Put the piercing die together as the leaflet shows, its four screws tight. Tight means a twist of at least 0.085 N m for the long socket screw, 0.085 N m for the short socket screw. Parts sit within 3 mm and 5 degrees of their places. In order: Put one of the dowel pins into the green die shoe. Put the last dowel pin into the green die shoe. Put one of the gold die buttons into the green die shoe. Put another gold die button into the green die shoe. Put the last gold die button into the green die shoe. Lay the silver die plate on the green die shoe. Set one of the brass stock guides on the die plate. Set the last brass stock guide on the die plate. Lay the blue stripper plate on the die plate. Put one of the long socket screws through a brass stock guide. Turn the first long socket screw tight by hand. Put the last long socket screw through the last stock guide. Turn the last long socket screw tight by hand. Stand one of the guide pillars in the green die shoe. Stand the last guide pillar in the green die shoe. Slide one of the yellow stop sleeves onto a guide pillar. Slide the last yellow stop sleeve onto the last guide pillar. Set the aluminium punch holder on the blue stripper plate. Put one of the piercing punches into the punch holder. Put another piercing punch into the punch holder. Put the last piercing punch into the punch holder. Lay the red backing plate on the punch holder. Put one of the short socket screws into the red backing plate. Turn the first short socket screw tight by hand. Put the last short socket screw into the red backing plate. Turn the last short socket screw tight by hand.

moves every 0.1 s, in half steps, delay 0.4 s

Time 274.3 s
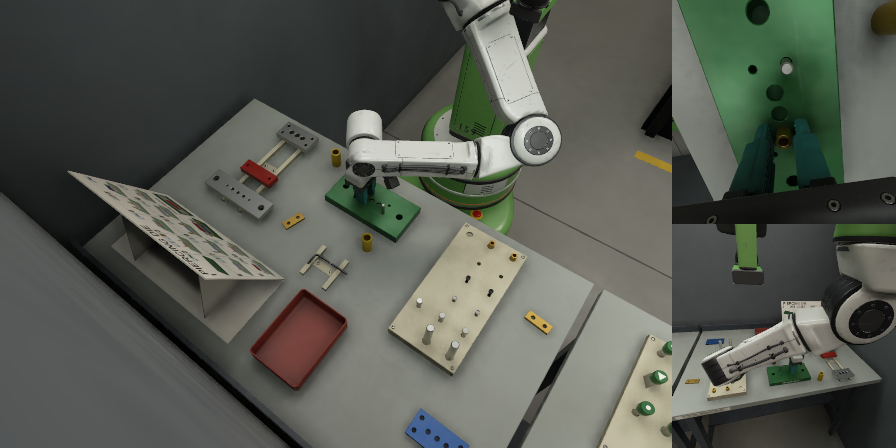C558 R502741422500600500438500421023e583680409

R567466464
R583482455
R591494453
R592500452
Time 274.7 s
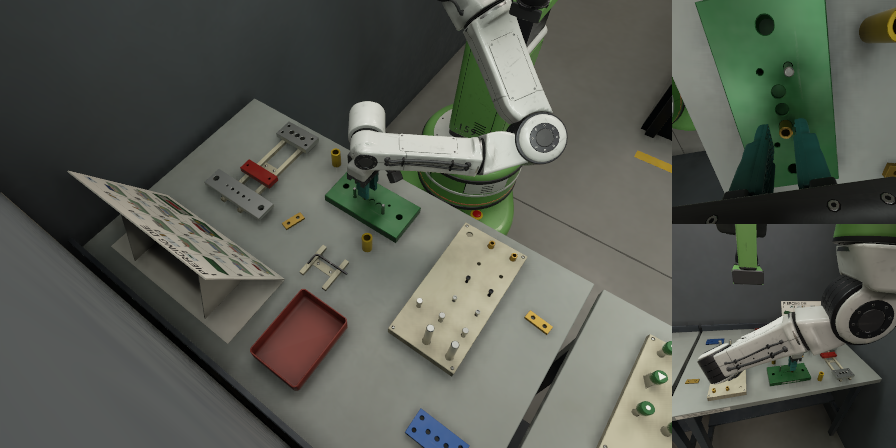C558 R505731420500600500438500421023e589674407

R591502450
R591502450e569462557
R591502450
R592502452
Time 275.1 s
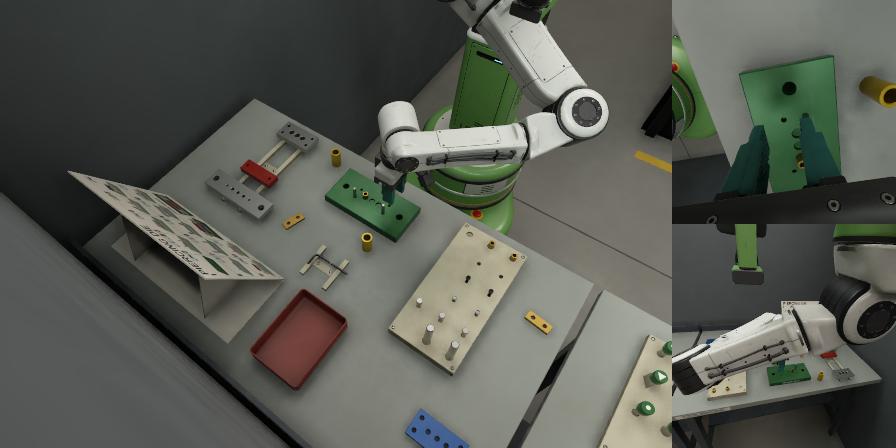C558 R521728412500600500438500421032e603667413

R591502450
R590502451
R590502451
R586506453
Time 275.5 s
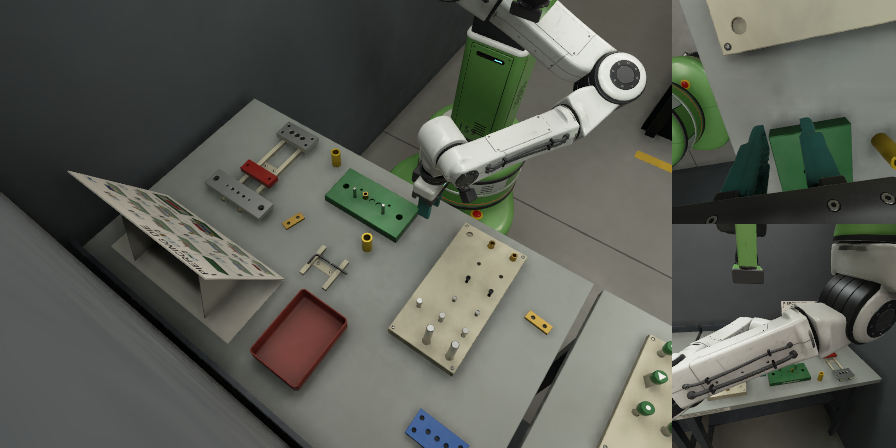C558 R540729401500600500438500421032e619658425

R578512458
R559516469
R534520482
R514518492
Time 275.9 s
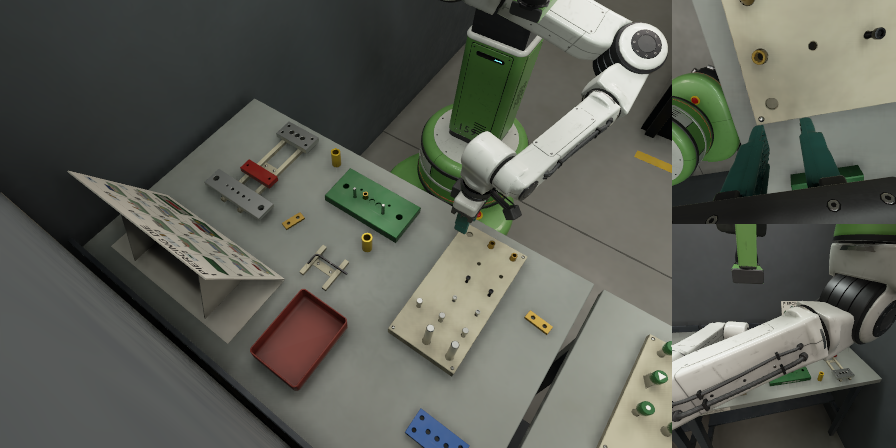C558 R560729391500600500438500422032e627651434

hold
hold
hold
R500500500
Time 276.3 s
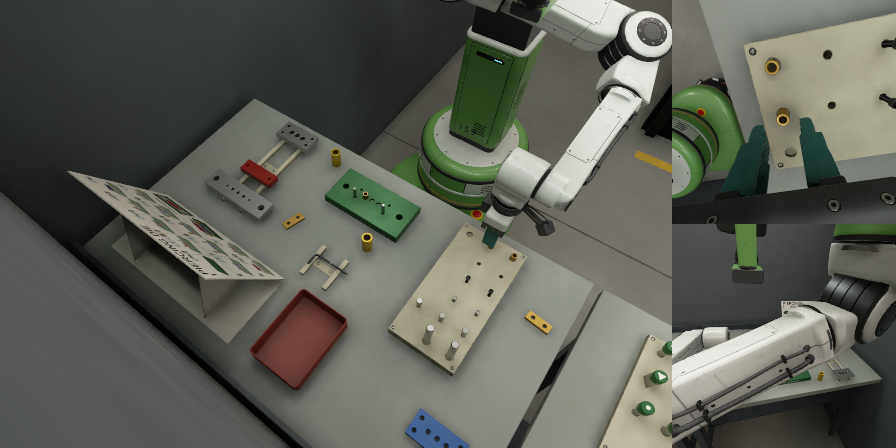C558 R573733384500600500438500421032e629650439

R500502500
R500514500
R500528500
R498532501
R501528502
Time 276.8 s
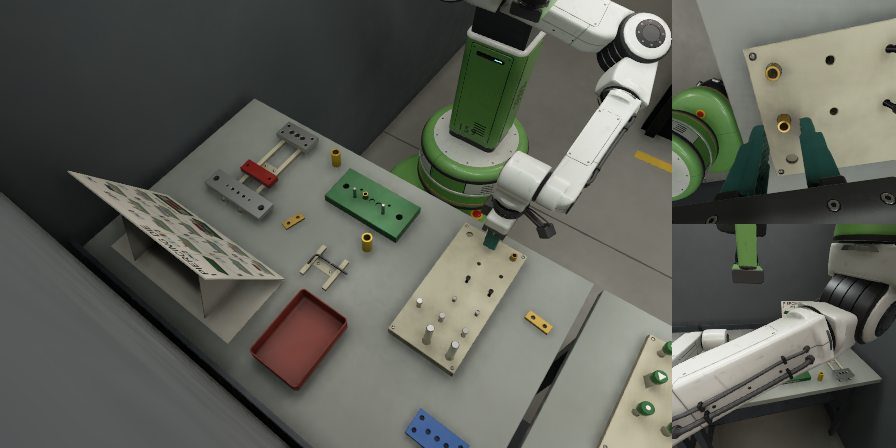C558 R573734383500600500438500421032e629650439

R501516502
hold
hold
R500498500500500500468
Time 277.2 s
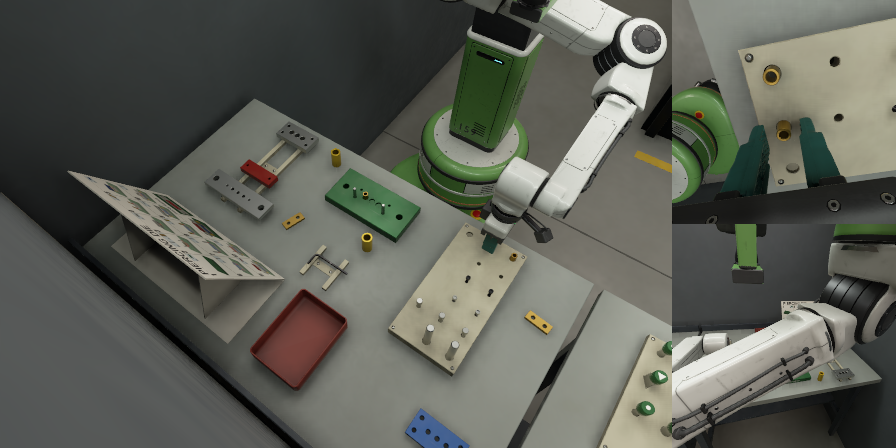C558 R573739383500600500438500421032e628654439

hold
hold
hold
R500500500
hold
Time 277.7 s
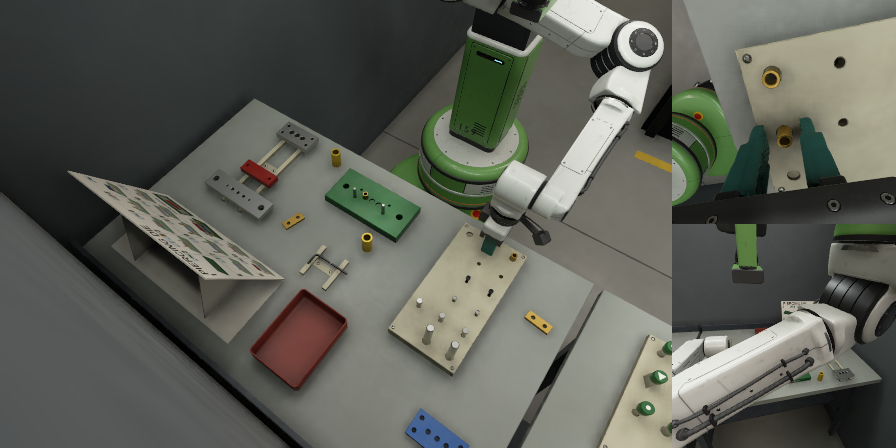C558 R573741384500600500438500421032e628654439

R500498500
R498484501
R495466503
R481450511
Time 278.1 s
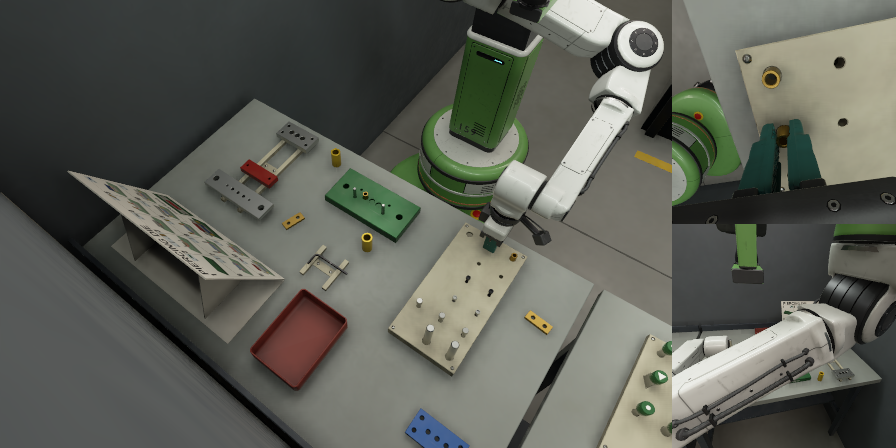C558 R573741384500600500438500421013e628654439

R463448520
R436460534
R416476543
R408486548
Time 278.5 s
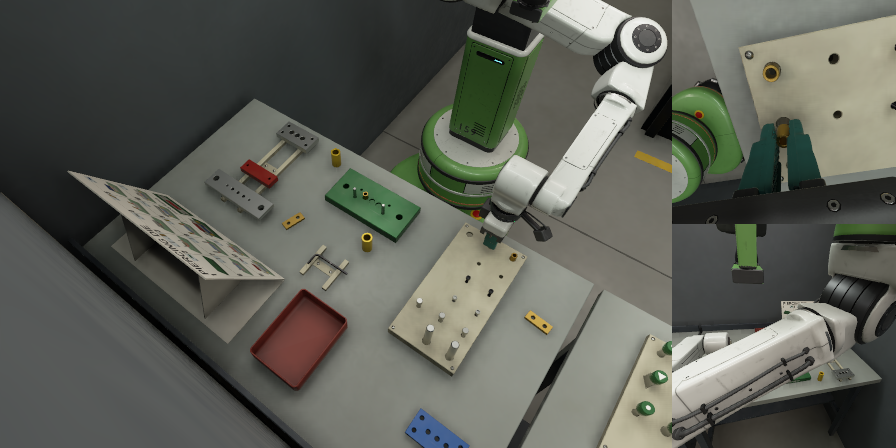C558 R572736384500600500438500421013e629652439

R408492548
R408494548
R406494549
R406494549
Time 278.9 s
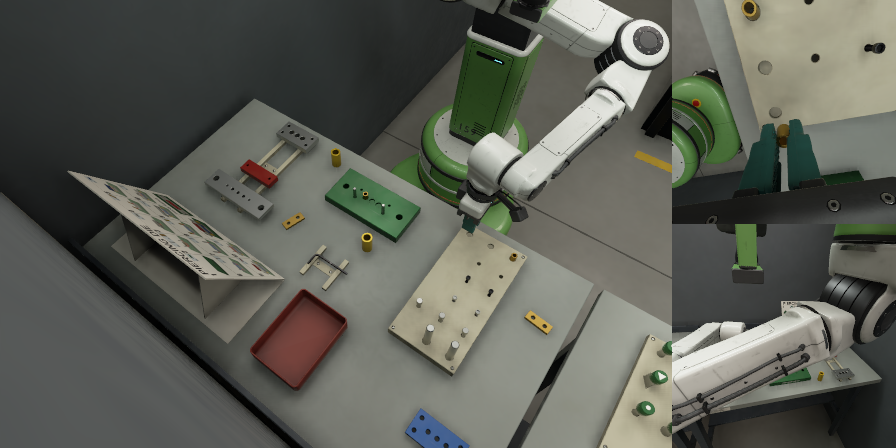C558 R555728393500600500438500421013e626652432

R407494551
R408494548
R408496548
R411506546
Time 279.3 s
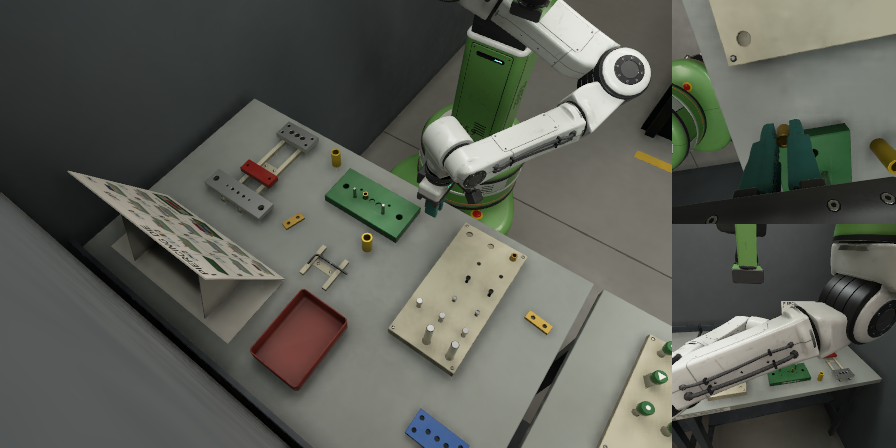C558 R535727403500600500438500421013e615659421

R417518545
R439538534
R461552521
R480548510
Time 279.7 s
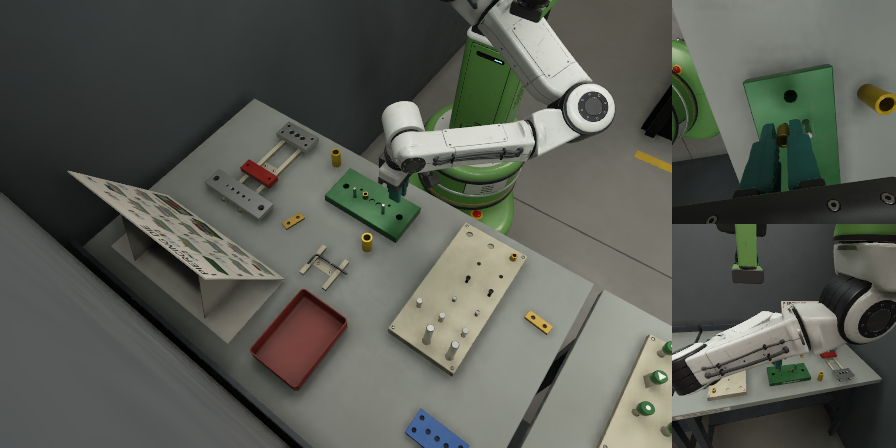C558 R518726412500600500438500421013e603666412

R493534504
R499518503
R500506500
hold
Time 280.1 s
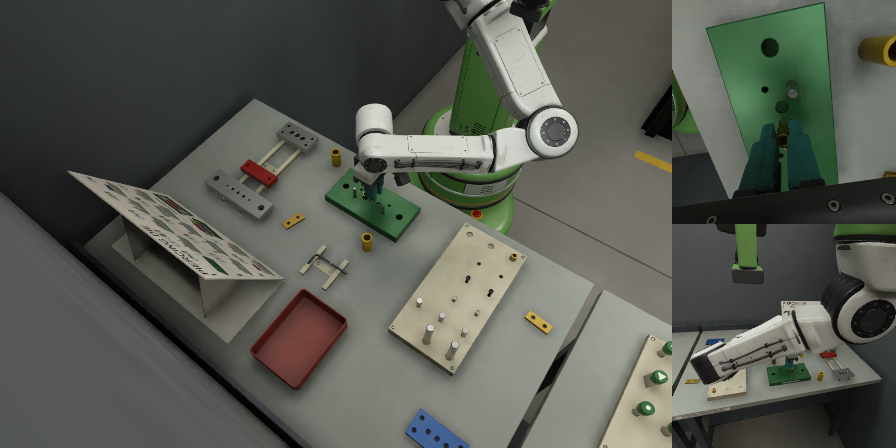C558 R506735419500600500438501421013e589674408

hold
hold
R500500500
R500502500
R500506500
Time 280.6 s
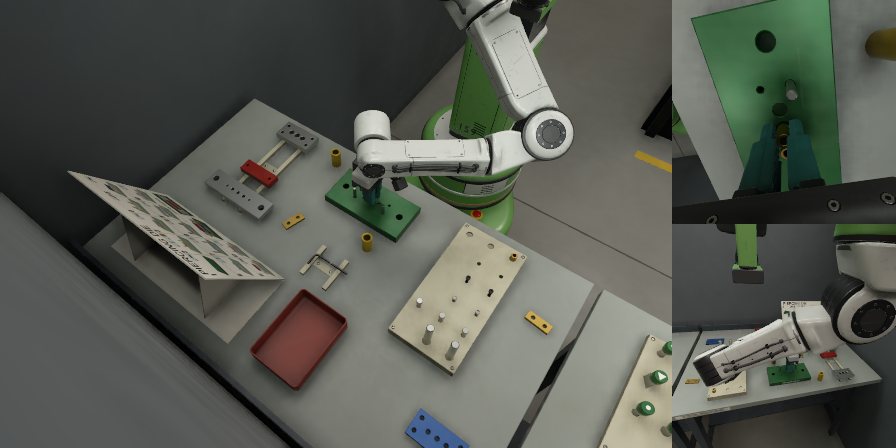C558 R506739419500600500438500421013e588676409

R500506500
R501506502
R501506502
hold
R501506502500500500500
hold
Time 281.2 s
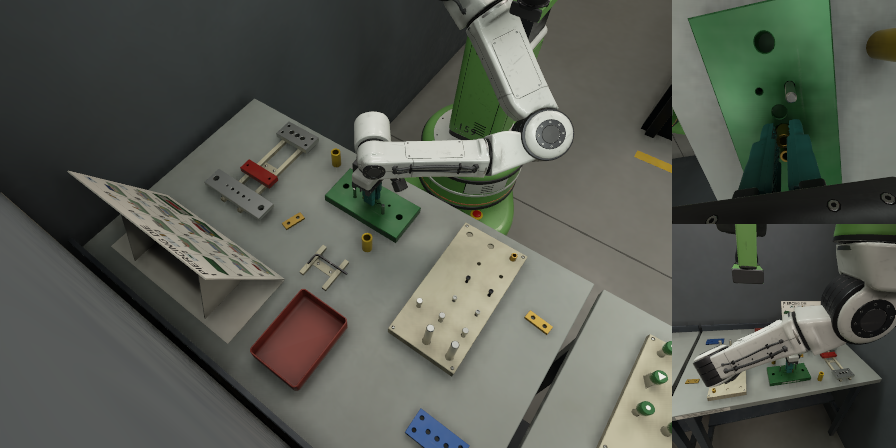C558 R506740419500600500438500421013e588677409

hold
R501504502
R501498502
R501494502
